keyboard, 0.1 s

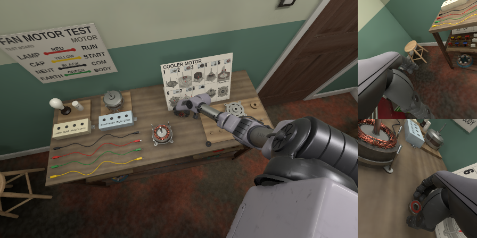R 18 937 469, 0 100 0, -95 0 30, 43, tips 15 18 124, 23 76 125, 5 76 125, -11 40 66, -27 37 60. L -314 755 -351, 0 100 0, 91 0 -42, 96, tips 15 12 123, 26 -105 124, 5 -106 125, -16 -106 122, -40 -102 103. Base. Head -57 65. Camera 953, 0 91 42, 100 0 0

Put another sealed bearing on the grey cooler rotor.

R> f1 x1
